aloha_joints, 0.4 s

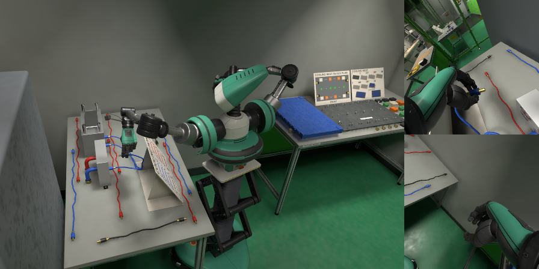R joints -1 131 27 128 103 -55 58, 415 -201 1204, 0 0 -100, 100 0 0, 28, tips 15 25 124, 21 68 125, 4 68 126, -12 69 122, -28 71 109. L joints 16 120 -25 114 -77 109 -5, 236 525 1096, -1 14 -99, 96 -29 -5, 14, tips 16 -32 124, 24 -59 125, 6 -61 125, -10 -43 56, -22 -42 51. Torso joints 320. Base. Camera -980 947 2093, 66 -50 -56, -56 -83 8
[0.288, 2.099, -0.440, 1.994, -1.340, 1.910, -0.085, 0.14, 0.016, -0.032, 0.124, 0.024, -0.059, 0.125, 0.006, -0.061, 0.125, -0.010, -0.043, 0.056, -0.022, -0.042, 0.051, -0.015, 2.287, 0.463, 2.240, 1.795, -0.967, 1.011, 0.29, 0.015, 0.025, 0.124, 0.021, 0.068, 0.125, 0.004, 0.068, 0.126, -0.012, 0.069, 0.122, -0.028, 0.071, 0.109, 0.320, 0.000, 0.000, 0.000]

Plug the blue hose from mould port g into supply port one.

[-0.304, 2.212, -0.057, 1.825, -1.147, 1.708, -0.015, 0.00, 0.017, -0.050, 0.118, 0.022, -0.050, 0.122, 0.006, -0.053, 0.121, -0.010, -0.043, 0.055, -0.022, -0.042, 0.051, -0.017, 2.290, 0.465, 2.240, 1.796, -0.966, 1.013, 0.29, 0.015, 0.025, 0.125, 0.021, 0.068, 0.125, 0.004, 0.068, 0.126, -0.012, 0.069, 0.122, -0.028, 0.071, 0.109, 0.321, 0.000, 0.000, 0.000]
